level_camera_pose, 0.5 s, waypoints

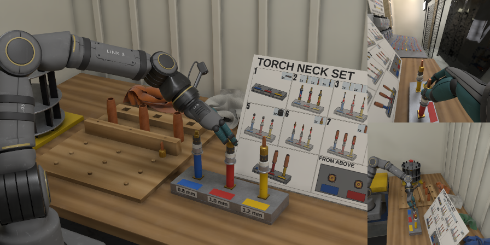R 68 641 1194, 51 83 21, 37 0 -93, 0, tips 15 38 103, 16 58 106, 5 29 86. Base. Camera 792, -2 45 89, 100 5 0
R517660548551583521537500407000t500500500i500500500m500500500 B500500500

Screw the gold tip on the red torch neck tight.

R517661549554584490481500402000t502525486i501476490m498514510
